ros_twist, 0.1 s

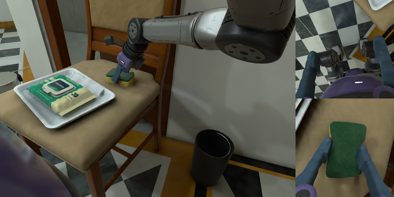R 570 -412 470, 47 20 -86, 53 -84 10, 46. L 375 -34 683, 0 0 -100, 0 -100 0, 100. Camera -28 -212 810, 72 -38 -58, -45 -89 2

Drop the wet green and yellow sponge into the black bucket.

right_twist: {linear: {x: -0.070, y: 0.042, z: 0.000}, angular: {x: 0.00, y: 0.00, z: 0.00}}
right_gripper: {position: 0.043}
left_twist: {linear: {x: 0.000, y: 0.000, z: 0.000}, angular: {x: 0.00, y: 0.00, z: 0.00}}
left_gripper: {position: 0.100}
